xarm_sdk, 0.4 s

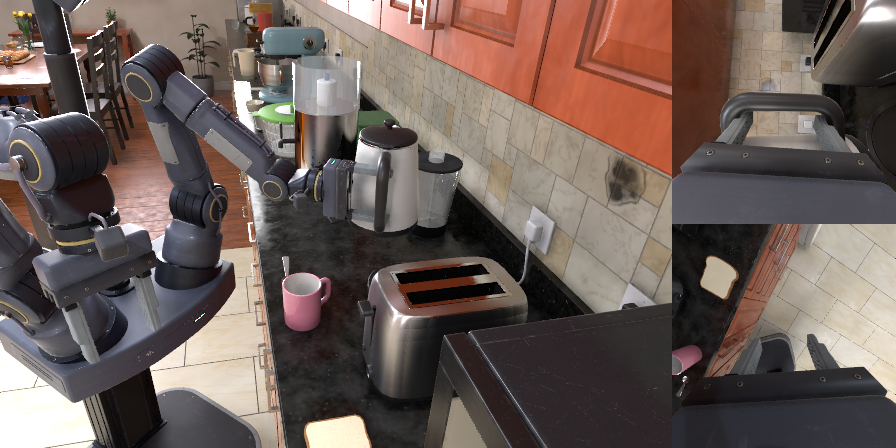R 457 -274 283, 17 -3 -98, -17 -98 0, 66. L 529 263 270, 96 27 0, -1 3 -100, 88. Camera 897 -505 685, -46 74 -49, 84 54 2
right.set_servo_cartesian([457.3, -273.7, 283.0, 180.0, -10.2, -10.0])
right.set_gripper_position(506)
left.set_servo_cartesian([529.0, 262.9, 269.9, -90.1, 1.9, -74.5])
left.set_gripper_position(678)

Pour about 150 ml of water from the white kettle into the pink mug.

right.set_servo_cartesian([457.1, -273.6, 283.4, 180.0, -10.2, -10.0])
left.set_servo_cartesian([521.1, 243.2, 274.4, -89.9, 2.8, -76.4])
left.set_gripper_position(850)
